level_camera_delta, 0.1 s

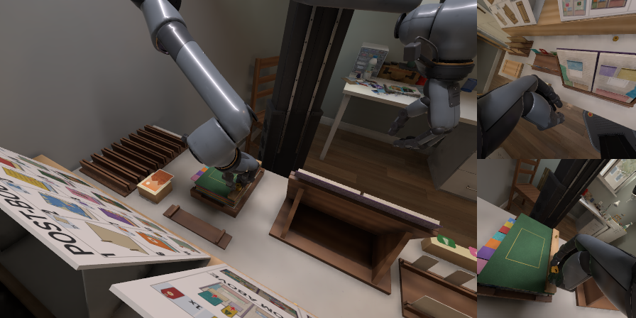R 28 430 414, 0 100 0, 71 0 70, 14, tips 16 31 123, 25 61 124, 6 63 124, -13 42 57. L 385 242 408, -13 90 43, -42 -44 79, 10, tips 17 -33 124, 25 -60 124, 6 -61 125, -14 -61 121. Base. Camera 513, 5 64 77, 100 -8 0

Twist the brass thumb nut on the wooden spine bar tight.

R501501501500548500486t501509497i500496499m500495498r500500500 L500500500500500500501t500500500i500500500m500501499r500500500 B500500500
